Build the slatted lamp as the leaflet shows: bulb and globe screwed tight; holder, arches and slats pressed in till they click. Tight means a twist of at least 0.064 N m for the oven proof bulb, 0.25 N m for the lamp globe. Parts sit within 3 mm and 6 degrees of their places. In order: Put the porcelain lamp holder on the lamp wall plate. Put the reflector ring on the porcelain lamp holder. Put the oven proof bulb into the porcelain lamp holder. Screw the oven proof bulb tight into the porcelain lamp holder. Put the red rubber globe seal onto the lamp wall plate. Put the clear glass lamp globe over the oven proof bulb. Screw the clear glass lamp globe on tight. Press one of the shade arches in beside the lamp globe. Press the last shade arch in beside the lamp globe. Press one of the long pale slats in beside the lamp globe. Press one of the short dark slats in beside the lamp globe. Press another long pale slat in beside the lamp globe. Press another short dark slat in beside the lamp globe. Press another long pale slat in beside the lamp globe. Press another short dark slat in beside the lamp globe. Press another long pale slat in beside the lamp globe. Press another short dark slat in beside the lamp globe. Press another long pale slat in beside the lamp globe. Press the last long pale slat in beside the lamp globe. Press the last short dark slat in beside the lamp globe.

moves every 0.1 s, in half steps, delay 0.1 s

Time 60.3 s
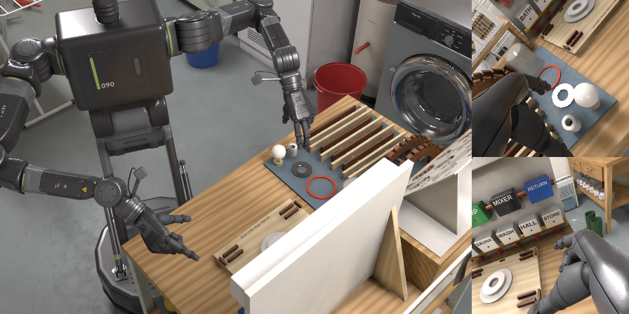C547 R467772441580558518522500402072t515488623i515605624m506544574r490540566l478539560e346736471 L538786545499600500461500592096t515512623i523394624m506394625r490460566l479461560e511740644

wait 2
Li500502501
L499506498t500494501i500509501m500506500
L500512500t500489501i500514501m500512500
L499518498t500488501i501512500m500512500
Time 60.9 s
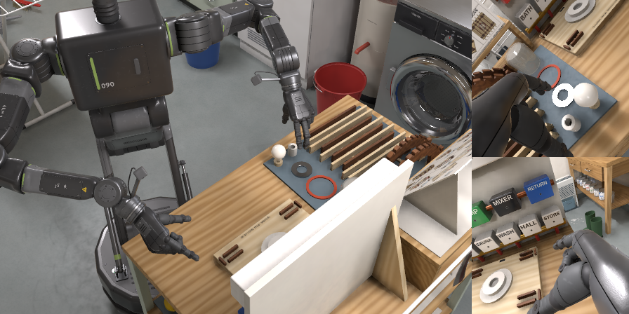C547 R467772441580558518522500402072t515488623i515605624m506544574r490540566l478539560e346736471 L538786545499600500461500592096t515511623i523398625m506395625r490460566l479461560e511740644

L499518498t500487500i501510500m500512500
L498516497t500488500i500511500m500512500
L499514498499500498500t500487500i500511500m500512500
L497514499t500498500i500499500m500504500e494510501
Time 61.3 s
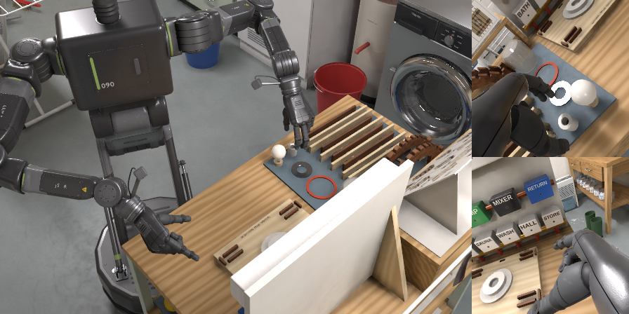C547 R467772441580558518522500402072t515488623i515605624m506544574r490540566l478539560e346736471 L538790545499600500461500592066t515494624i524415626m506412625r490460566l479461560e511740644

L498516501t500489499i500503499m500504499r500500499l500500499
L500516500t500499500i500503500m500502500r499500500l500501500
L500518500t500496500i500505500m500505500e504490500
L498520497t500491499i499505500m500506500r500500499l500500499e509484499
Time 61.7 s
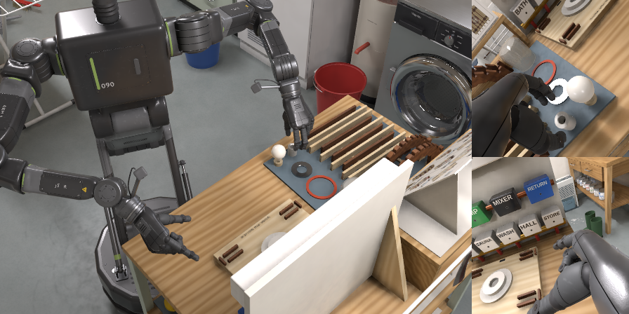C547 R467772441580558518522500402072t515488623i515605624m506544574r490540566l478539560e346736471 L538793545500600500461500592050t515484624i524420625m506419625r490460566l479461559e511742644

L496524498t502476495i499511498m500511497r500500497l501499498e509484499
L496524498t500498500i500502500m500501500r501500500l501500500
L497524499t499509501i501496500m500497501r500500501
L497514499i501494501r500500502
